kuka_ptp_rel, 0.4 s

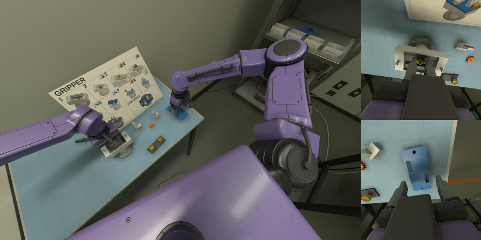R joints 109 47 54 109 -62 -77 56, 473 -203 52, 0 0 -100, 38 -92 0, 76. L joints 111 45 58 121 72 81 -116, 412 148 82, 0 0 -100, 29 -96 0, 24. Torso joints 729. Camera 110 -29 627, 45 -22 -87, -44 -90 0

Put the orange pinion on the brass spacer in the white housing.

R: PTP_REL {A1 -0.01, A2 0.07, A3 -0.01, A4 0.01, A5 -0.03, A6 0.02, A7 -0.05}
L: PTP_REL {A1 4.68, A2 -2.39, A3 3.81, A4 -1.68, A5 5.34, A6 5.32, A7 -2.64}
L: GRIP(46.6)
